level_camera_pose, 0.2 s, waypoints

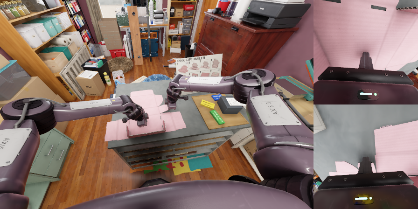R 95 606 505, -3 96 28, 8 28 -96, 0. L -80 631 398, 19 93 32, -21 -29 94, 0. Base. Head -9 49. Camera 648, 0 75 66, 100 0 0
R524652376497596528508528404000 L480658350519593532479471594000 B500500500 E500500

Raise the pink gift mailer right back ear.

R517647375496596527508527404000 L480660349519593532480472594000
